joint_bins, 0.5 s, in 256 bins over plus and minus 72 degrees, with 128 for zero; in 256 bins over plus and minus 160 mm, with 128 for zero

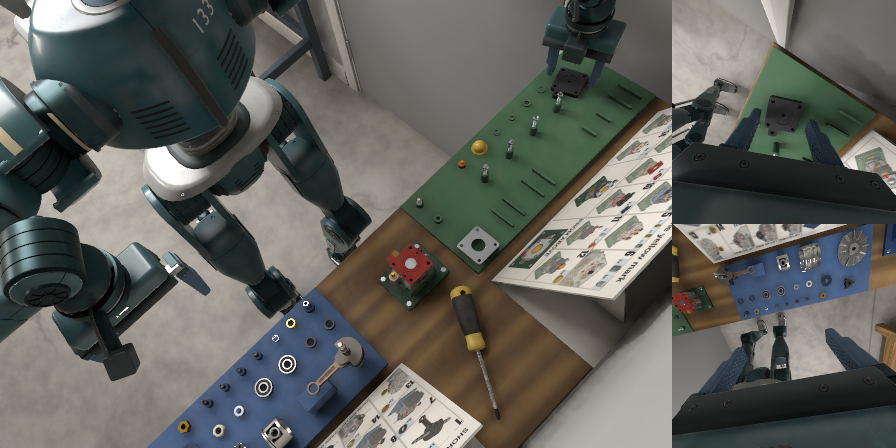R joints 95 57 -65 121 -71 113 -111, 348 -229 298, 0 0 -100, 0 -100 0, 110. L joints 50 83 -65 89 -94 76 113, 391 524 41, 0 0 -100, 96 29 0, 63. Torso joints 480. Base. Camera 692 -94 888, -42 14 -89, 66 72 -20

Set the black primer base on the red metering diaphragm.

128 128 128 128 128 128 128 255 128 128 128 128 128 127 128 145 128 128 128 128
